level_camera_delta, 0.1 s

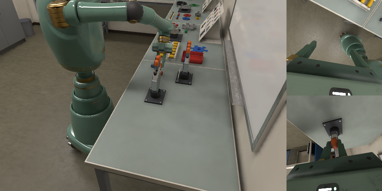R 94 560 1002, -14 81 -56, 97 -1 -25, 21. L -66 407 1579, 0 100 0, -9 0 -100, 110. Base. Camera 711, 0 61 79, 100 0 0

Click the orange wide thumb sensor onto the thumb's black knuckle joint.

R498505497500500500479 L500500500 B500500500
